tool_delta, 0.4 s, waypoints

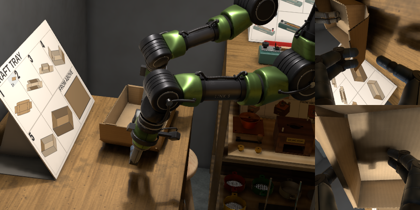R 21 802 1440, -8 100 4, -20 2 -98, 79, tips 0 -49 146, 12 45 145, -12 48 146. L -18 730 1127, -21 68 70, -16 68 -71, 30, tips 0 24 129, 12 -23 130, -12 -23 130. Camera 1642, 3 48 87, 100 -6 0

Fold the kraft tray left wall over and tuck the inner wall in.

R502501514506498501513t500501500i500528498m500500500 L514498542500500500488t500492497i500506498m500507498
